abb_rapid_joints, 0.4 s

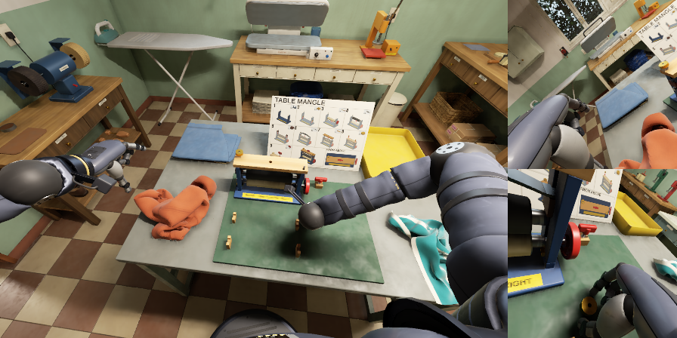R joints 74 44 -128 110 -152 79 -20, 445 -283 27, 15 8 -99, 47 -88 0, 23, tips 15 20 124, 15 74 125, 7 44 74, -10 40 66, -21 39 60. L joints 70 73 -78 126 39 -43 52, 535 235 302, 33 -11 -94, -89 31 -35, 72, tips 16 12 123, 15 -106 124, 6 -43 75, -10 -40 66, -22 -39 60. Torso joints 800. Base. Camera 127 -14 708, 64 -12 -76, -18 -98 0
T_ROB_R: MoveAbsJ [74.4,43.9,-128.1,109.7,-151.7,79.5,-20.1], vmax, fine, tool0;
T_ROB_R: g_MoveTo 23.4;
T_ROB_R: Set_thumb [15.3,20.2,124.2];
T_ROB_R: Set_index [15.1,73.7,125.1];
T_ROB_R: Set_middle [6.7,43.6,73.7];
T_ROB_R: Set_ring [-10.0,40.0,66.1];
T_ROB_R: Set_little [-21.0,38.7,59.7];
T_ROB_L: MoveAbsJ [69.8,73.3,-77.6,125.8,39.5,-43.3,52.2], vmax, fine, tool0;
T_ROB_L: g_MoveTo 71.9;
T_ROB_L: Set_thumb [15.6,12.4,123.0];
T_ROB_L: Set_index [15.1,-105.6,123.5];
T_ROB_L: Set_middle [6.1,-43.5,74.8];
T_ROB_L: Set_ring [-9.8,-40.5,66.3];
T_ROB_L: Set_little [-21.6,-39.2,59.9];
Set_torso [800.1];
Set_base [0.0,0.0,0.0];

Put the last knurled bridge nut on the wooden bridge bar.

T_ROB_R: g_MoveTo 0.0;
T_ROB_R: Set_thumb [15.2,31.8,123.0];
T_ROB_R: Set_index [16.0,62.2,123.9];
T_ROB_R: Set_middle [6.7,43.6,72.3];
T_ROB_R: Set_ring [-10.0,40.0,64.1];
T_ROB_R: Set_little [-21.0,38.7,58.2];
T_ROB_L: g_MoveTo 72.0;
T_ROB_L: Set_thumb [15.5,12.5,123.2];
T_ROB_L: Set_index [14.9,-106.1,124.1];
T_ROB_L: Set_middle [6.0,-43.3,75.3];
T_ROB_L: Set_ring [-9.8,-40.6,66.2];
T_ROB_L: Set_little [-21.6,-38.8,59.7];
Set_base [0.1,0.0,0.0];
